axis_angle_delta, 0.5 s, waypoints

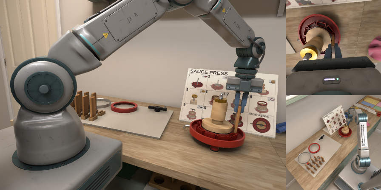R 517 -430 149, 0 0 -100, 2 -100 0, 9. Base. Camera -193 -337 344, 89 38 -24, 41 -91 4

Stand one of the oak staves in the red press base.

position: -0.1 -0.1 -1.2; rotation: 0.90 0.43 -0.09 0.2; gripper: 0.0
base: 0.0 0.0 0.0
